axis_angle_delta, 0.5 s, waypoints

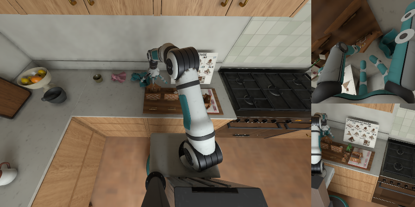R 668 215 154, 0 0 -100, 100 -1 0, 36, tips 0 -26 146, 113 -36 129, 16 21 146, -15 21 147, -113 -37 129. Camera 11 189 850, 51 1 -86, 1 -100 0

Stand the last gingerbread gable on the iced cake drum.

position: 0.0 0.0 -3.2; gripper: 2.6; thumb: 0.0 0.4 0.0; index: 0.0 0.0 0.0; middle: -0.3 -0.4 0.0; ring: 0.4 -0.5 0.0; little: 0.1 0.0 0.0
